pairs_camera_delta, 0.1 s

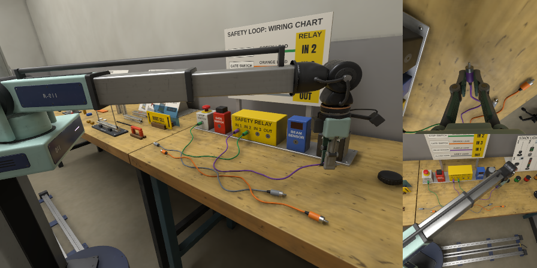R 341 75 594, 10 92 37, -19 38 -91, 13. Base. Camera 381, -10 -92 -37

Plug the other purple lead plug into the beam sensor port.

position x=-15 y=-25 z=+16 rotation rx=-1.2 ry=-11.1 rz=-4.4 grip=-13 | base forward=+0 left=+0 turn_left=+0.0
